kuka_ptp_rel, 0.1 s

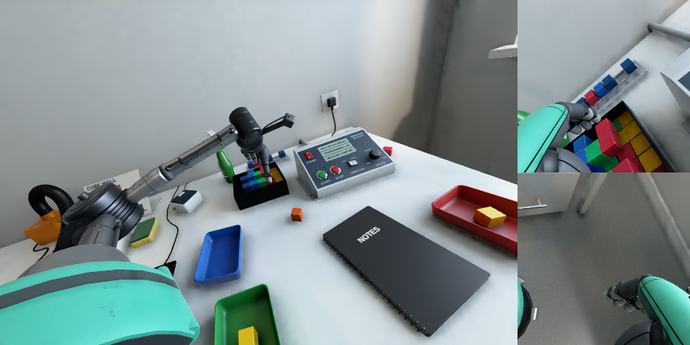R joints 51 109 -111 140 -17 -32 97, 168 -340 517, -33 0 -94, 94 0 -33, 96, tips 15 -12 123, 21 106 124, 4 106 125, -13 107 122, -28 104 102. L joints 84 86 -52 113 51 -90 75, 551 478 837, 5 7 -100, -61 -79 -9, 96, tips 15 18 120, 21 -112 121, 4 -113 122, -12 -113 118, -28 -110 98. Torso joints 78. Base. Head 48 15. Camera 233 69 1117, 50 72 -48, 69 -67 -28

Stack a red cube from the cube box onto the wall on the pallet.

L: PTP_REL {A1 -0.05, A2 -0.14, A3 -0.03, A4 0.08, A5 -0.27, A6 -0.18, A7 0.36}
